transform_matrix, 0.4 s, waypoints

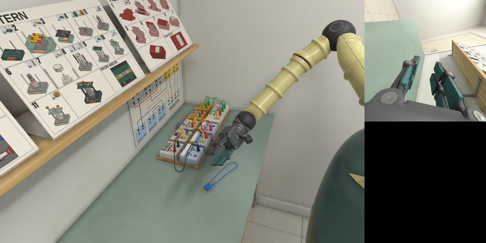R 544 71 1047, -21 96 -16, 44 24 86, 36. Base. Camera 14 616 1647, 69 -52 -51, -63 -77 -6
matrix: -0.872 0.441 -0.210 0.544 -0.109 0.244 0.964 0.071 0.476 0.864 -0.165 1.047; gripper: 0.036
base: 0.000 0.000 0.000

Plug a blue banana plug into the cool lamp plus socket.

matrix: -0.877 0.060 -0.476 0.489 -0.419 0.388 0.821 0.065 0.234 0.920 -0.316 1.011
